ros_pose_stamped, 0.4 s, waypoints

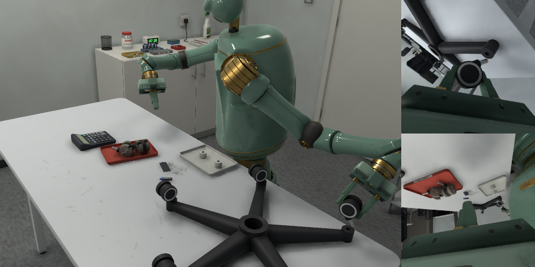R 411 -36 148, -26 70 -67, -94 -35 0, 0. L -192 575 105, 65 40 -65, -74 52 -42, 49. Base. Camera 217 1426 698, 0 -91 -42, -100 -2 3
right_pose: {position: {x: 0.4108, y: -0.0363, z: 0.1475}, orientation: {x: -0.749, y: 0.522, z: 0.333, w: 0.234}}
right_gripper: {position: 0.0000}
left_pose: {position: {x: -0.1922, y: 0.5747, z: 0.1054}, orientation: {x: -0.491, y: 0.764, z: -0.008, w: 0.419}}
left_gripper: {position: 0.0491}
base: {forward: 0.0000, left: 0.0000, turn_left: 0.000}

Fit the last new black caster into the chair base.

right_pose: {position: {x: 0.4109, y: -0.0364, z: 0.1475}, orientation: {x: -0.749, y: 0.522, z: 0.334, w: 0.234}}
right_gripper: {position: 0.0002}
left_pose: {position: {x: -0.1880, y: 0.5702, z: 0.0969}, orientation: {x: -0.491, y: 0.764, z: -0.008, w: 0.419}}
left_gripper: {position: 0.0391}
